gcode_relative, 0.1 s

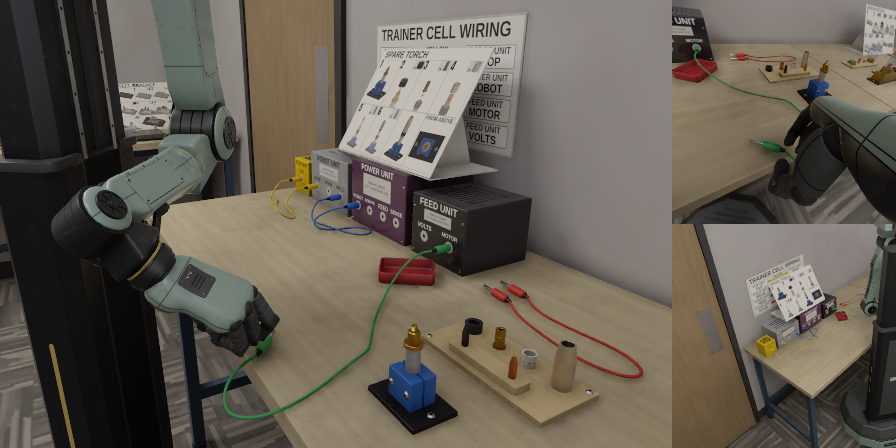R 204 -156 38, 5 43 -90, 98 -17 -3, 13, tips 22 34 129, 23 79 131, 8 52 89, -13 49 79. Base. Camera 424 -795 430, -11 94 -32, 99 11 -1

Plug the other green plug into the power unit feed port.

G91 G1 X6.0 Y4.4 Z-4.0 A0.2 B0.2 C0.0 S13.1
